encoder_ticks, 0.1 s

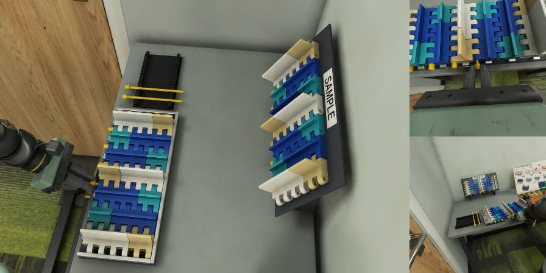R joints -71 22 10 124 -65 48 131, 259 401 841, 64 0 -77, 1 -100 0, 10. Torso joints 400. Base. Camera 568 16 1695, -5 53 -84, 99 10 0
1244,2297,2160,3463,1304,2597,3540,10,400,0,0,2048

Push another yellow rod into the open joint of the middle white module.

1250,2298,2155,3461,1298,2592,3535,0,400,0,0,2048
